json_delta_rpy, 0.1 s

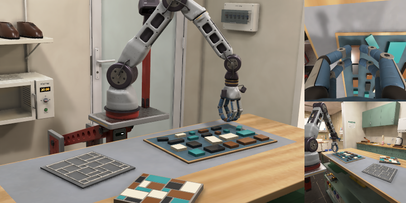R 672 329 55, 0 0 -100, 100 -4 0, 16, tips 18 -15 146, 18 17 146, -18 16 146, -18 -16 146. Camera 1945 -1087 570, -77 59 -23, 60 80 2

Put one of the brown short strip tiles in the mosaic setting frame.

{"arm": {"position": {"x": 0.4, "y": -1.4, "z": 2.2}, "grip": 0.01}}
